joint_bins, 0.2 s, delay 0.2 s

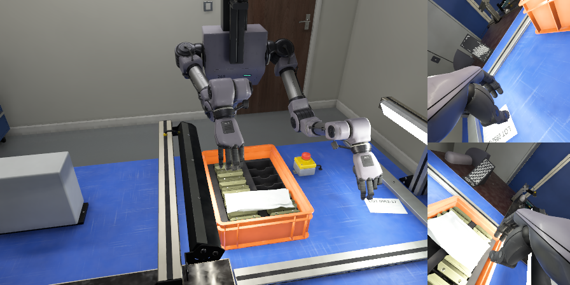R joints 61 -20 70 -13 -94 -2, 696 -91 1088, 1 -2 -100, 98 18 1, 30, tips 15 25 124, 22 69 125, 5 69 125, -13 69 121, -33 70 110. L joints 41 9 75 6 -75 -17, 687 368 921, 8 21 -97, -98 17 -4, 37, tips 15 -20 125, 23 -72 125, 5 -72 125, -11 -39 66, -27 -38 60. Torso joints 411. Base. Camera 1476 -208 1645, -85 6 -53, 8 100 -2

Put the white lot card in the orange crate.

128 128 128 128 128 128 79 128 128 128 128 128 128 128 128 128 128 128 128 128 128 128 127 133 121 129 138 127 99 128 128 128 128 128 128 128 128 128 128 128 128 128 128 128 128 128 128 128
